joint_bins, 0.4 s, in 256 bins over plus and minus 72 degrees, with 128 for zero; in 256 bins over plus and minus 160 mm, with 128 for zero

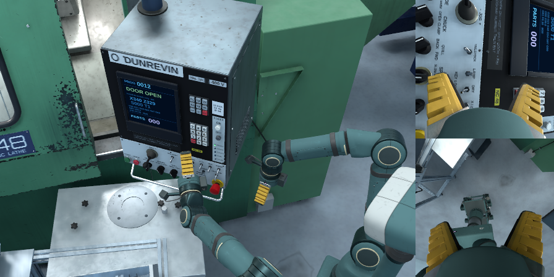R joints -3 5 11 112 -22 69 23, 436 -180 1236, 0 0 -100, 0 -100 0, 87. L joints -10 32 7 93 121 42 -61, 684 -54 1374, 62 -77 17, -10 13 99, 87. Torso joints 180. Camera 129 736 2546, 34 -58 -74, -87 -50 -1

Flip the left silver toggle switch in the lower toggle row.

128 128 128 128 128 128 128 254 134 113 125 147 132 133 123 254 128
